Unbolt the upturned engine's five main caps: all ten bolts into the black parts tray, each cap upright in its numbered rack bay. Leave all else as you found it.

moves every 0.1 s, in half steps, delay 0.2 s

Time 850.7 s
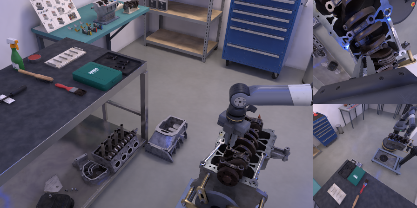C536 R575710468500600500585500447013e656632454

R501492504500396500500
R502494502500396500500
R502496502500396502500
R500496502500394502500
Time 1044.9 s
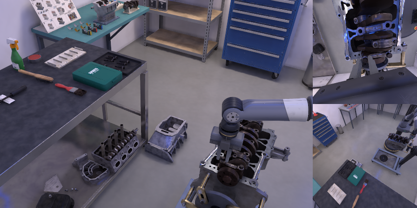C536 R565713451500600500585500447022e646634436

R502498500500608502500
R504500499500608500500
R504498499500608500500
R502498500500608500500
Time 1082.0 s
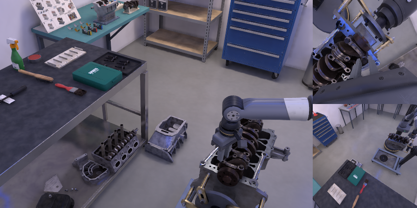C536 R565712450500600500407501464022e646634436

R504500501500608500500
R504498501500606500500
R502498500500608500500
R504498501500600502500
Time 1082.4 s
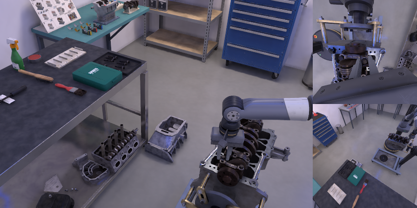C536 R565712450500600500410500543022e646633436

R504498501500562502500
R502496500500522500500
R502498500
R502500500500500500478
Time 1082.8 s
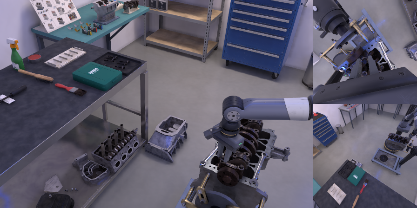C536 R565711450500600500440500580022e647633436

hold
hold
hold
hold
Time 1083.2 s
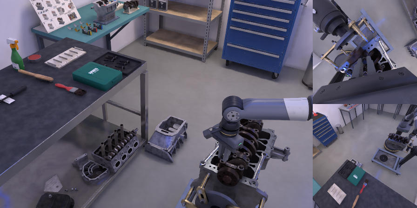C536 R565712450500600500440500580013e646633436

hold
R504498503500454500500
R504498503500410500500
R502498502500394500500
R502498502500392500500
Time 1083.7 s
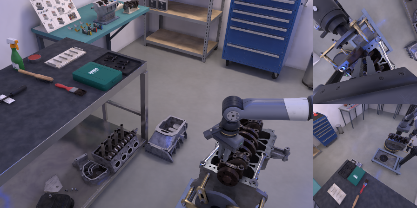C536 R565712450500600500423500564013e647633436

R502498502500392500500
R499498504500392500500
R499498504500392500500
R499498504500390500500
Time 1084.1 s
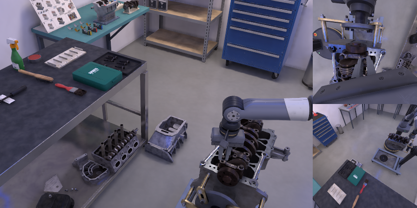C536 R566712450500600500400500491013e647633436

R499498504500392502500
R498498502500392502500
R498498502500392500500
R498498502500392500500
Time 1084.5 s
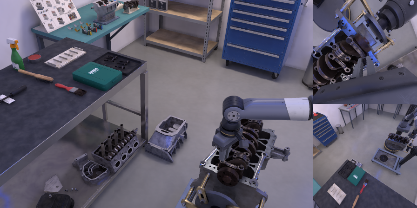C536 R566711450500600500438500421013e647633436

R498498502500392502500
R498498502500390502500
R498498502500390502500
R498498500500394502500
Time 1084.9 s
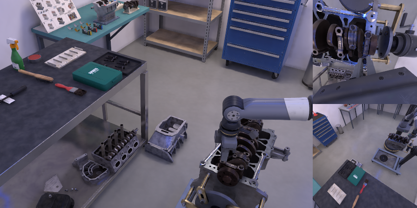C536 R566711451501600500524500403013e647633436

R498498500500392502500
R498498500500392502500
R498498500500390500500
R498498500498392500500
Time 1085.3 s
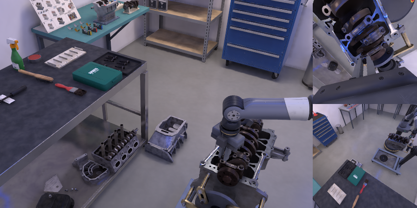C536 R566711451500600501586500450013e647633436

R498498498498390500500
R500498498500390502500
R500498498500392502500
R500498498500392500500
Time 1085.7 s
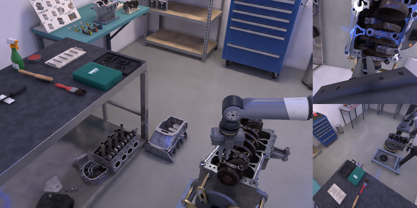C536 R566711451501600500598499518013e647633436

R502496498500392500500
R502496498498400500500
R502496498498438500500
R502496498500478500500
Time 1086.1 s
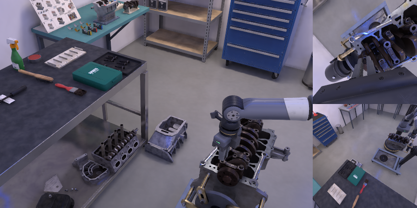C536 R565711451500600501555499583013e647633436

hold
hold
R502496500500500500514
R502496500500500500509
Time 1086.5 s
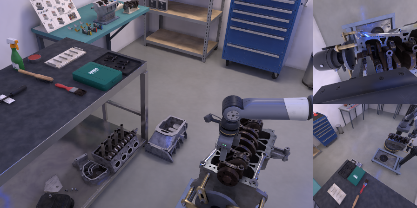C536 R565711451500600500539499592013e647633436

hold
R504500501
R504500501500524500500
R504498501500568502500
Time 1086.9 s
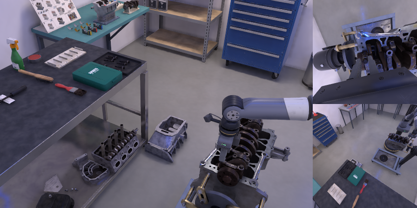C536 R565711450500600501539499592022e646633436

R504498501500596502500
R504498501500606500500
R502498500500608500500
R502498500500608500500
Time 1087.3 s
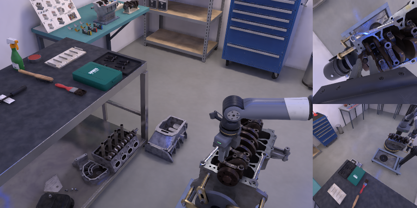C536 R565711450500600500579500561022e647633436

R502498500500608500500
R504498501500608500500
R504498501500606502500
R502498500500608502500
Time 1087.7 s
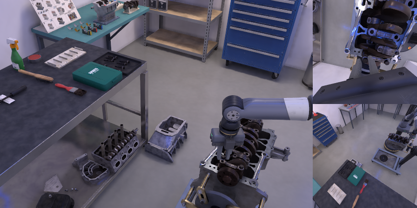C536 R565711450500600500599500484022e647633436

R502498500500608500500
R502498500500606500500
R502498500500606500500
R504498501500608500500
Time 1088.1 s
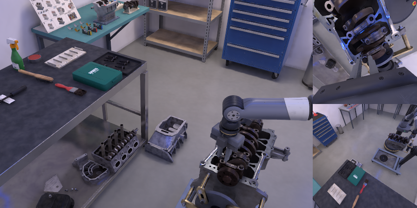C536 R565711450500600500557500418022e647633436

R504498501500608500500
R502498500500606502500
R502498500500608502500
R504498501500610500500
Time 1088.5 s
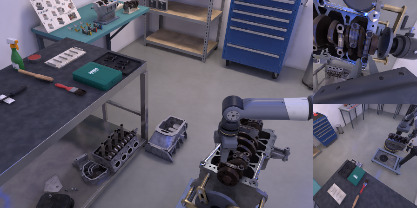C536 R565711450500600500481501402022e647633436

R504498501500606500500
R502498500500606502500
R502498500500606502500
R502498500500608500500
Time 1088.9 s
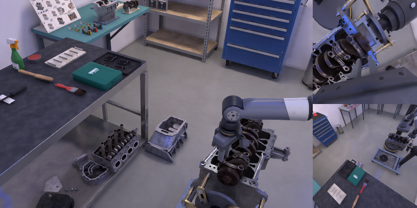C536 R565711450500600501416500447022e647633436

R502498500500608500500
R504496501500606502500
R504496503500606502500
R504498503500608500500
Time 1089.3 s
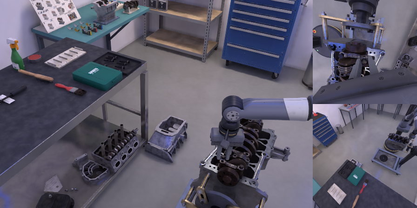C536 R565711450500600500403500524022e647633436

R502500500500584500500
R502498500500542500500
hold
R504498501
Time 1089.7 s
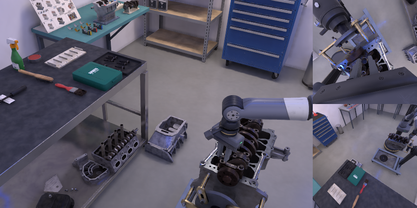C536 R565711450500600500440500580022e646633436

R504498501500498502478
hold
R502498500500500500500
hold
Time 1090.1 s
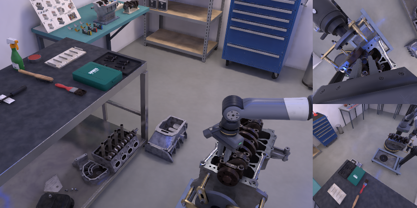C536 R565711450500600500440500580014e647633436

hold
hold
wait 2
R502498500500456500500
R502498500500410500500
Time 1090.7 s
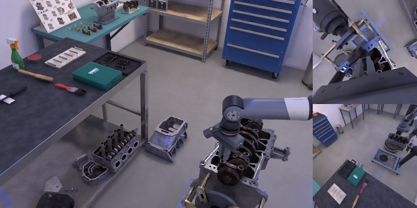C536 R565711450500600500440500580013e647633436

R500498502500392500500
R500498502500392500500
R500498502500390500500
R500500502500392500500
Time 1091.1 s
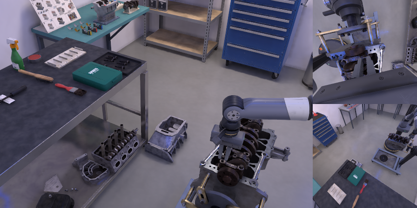C536 R566711450500600500402500520013e647633436

R500500502500392500500
R500500502500392500500
R500500502500390500500
R500500502500392500500
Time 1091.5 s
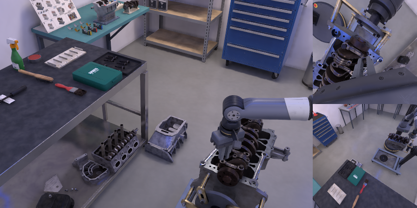C536 R566711450500600500418500443013e647633436

R498500502500392500500
R498500502500390500500
R498500500500392500500
R498498500500392502500
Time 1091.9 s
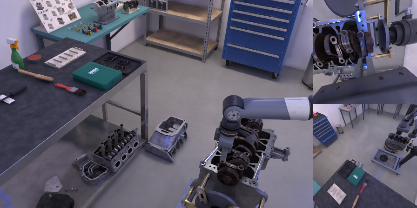C536 R566711450501600500484500401013e647633436

R498498500500392502500
R498498500500392500500
R498498500500392500500
R498498500498392502500
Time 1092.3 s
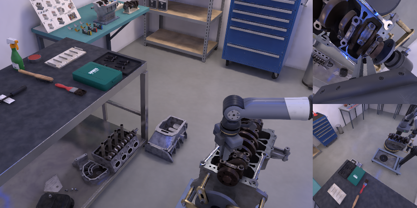C536 R566711451501600501568500426013e647633436

R498498498498392502500
R500498498500390500500
R500498498500392500500
R500498498500390502500
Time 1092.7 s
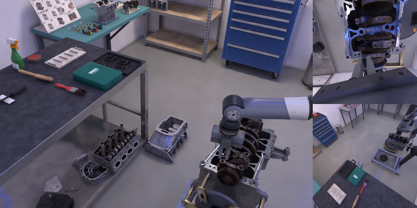C536 R566711451500600500599500487013e647633436

R500498498500392502500
R500498498498390500500
R500498498498390500500
R500498500500398500500
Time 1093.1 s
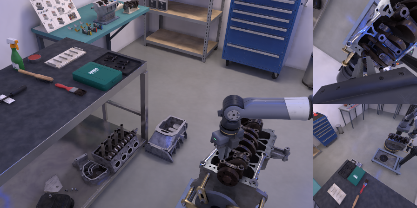C536 R566711451500600500578500563013e647633436

R500498500500436500500
R500498500500478502500
hold
hold
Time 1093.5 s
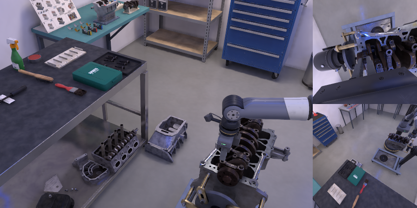C536 R565711451500600500539500592013e647633436

R500498500500500500515
R502498500500500500509
hold
R502498500
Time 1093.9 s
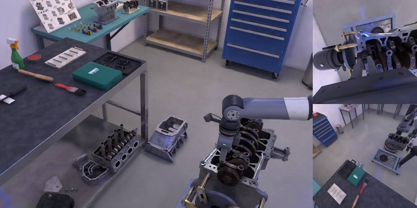C536 R565711451500600500538499592026e646633436

R502498500500508502500
R504498501500546500500
R504496501500586500500
R502498500500604500500
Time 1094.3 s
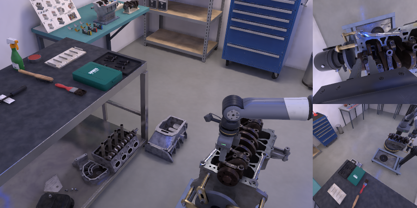C536 R565711451500600500559500581022e647633436

R502498500500608502500
R502500500500608500500
R504498501500608500500
R504498501500608500500
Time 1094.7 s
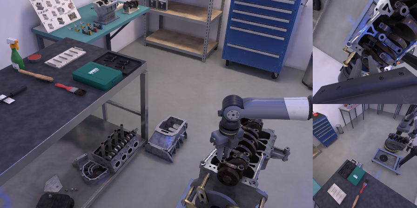C536 R565711451500600500599500515022e647633436

R504498501500608500500
R502500500500608500500
R502498500500606500500
R502498500500608502500
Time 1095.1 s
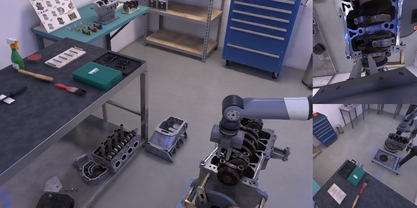C536 R565711450500600500585500447022e646633436

R502498500500610502500
R504498501500608500500
R504498501500606500500
R502498500500606500500
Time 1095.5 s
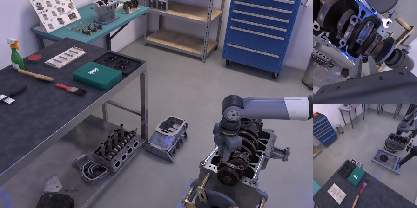C536 R565711450500600500520500402022e647633436

R502496500500608500500
R504498501500606500500
R504498501500608502500
R504498501500608502500
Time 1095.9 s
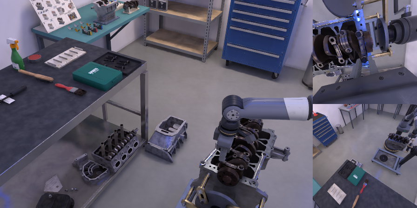C536 R565711450500600500444501417022e647633436

R504498501500608500500
R502498500500608500500
R502498500500608500500
R504498501500606502500
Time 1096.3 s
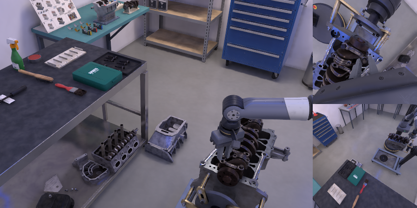C536 R565711450500600500401500484022e647633436

R504498501500610502500
R502498500500610500500
R502498502500600500500
R504498503500562500500
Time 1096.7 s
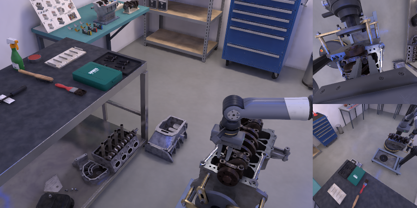C536 R565711450500600500420500560022e647633436

R504498501500522502500
hold
R502498500500500500478
hold
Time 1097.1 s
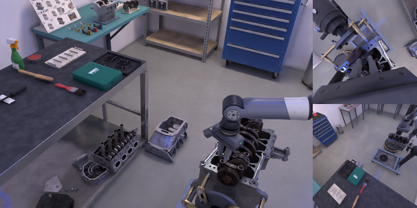C536 R565711451500600500440500580022e647633436

hold
R502498502
hold
hold
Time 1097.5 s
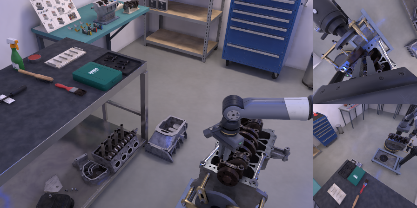C536 R565711450500600500440500580013e647633436

R502498502500456500500
R502498502500410500500
R502498502500394500500
R502496502500392500500
R502496502500390500500
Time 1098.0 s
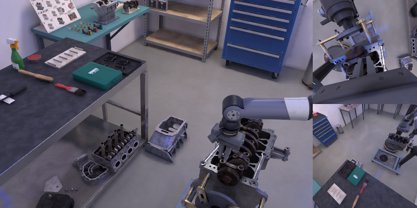C536 R565711450500600500408500540013e647633436

R502496502500392500500
R500496502500390500500
R500496502500390500500
R500496502500390502500
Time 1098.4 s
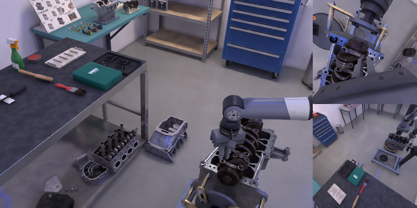C536 R566711450501600500412501452013e647633436

R500496502500390502500
R500496502500392500500
R500498502500390500500
R498498502500392502500
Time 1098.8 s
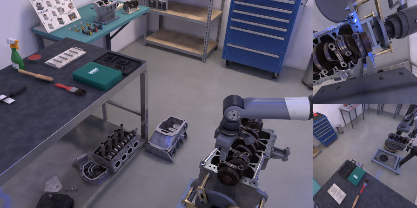C536 R566711450501600500473500404013e647633436

R498498500500390502500
R498498500500390500500
R498498500500390500500
R500498500500390502500
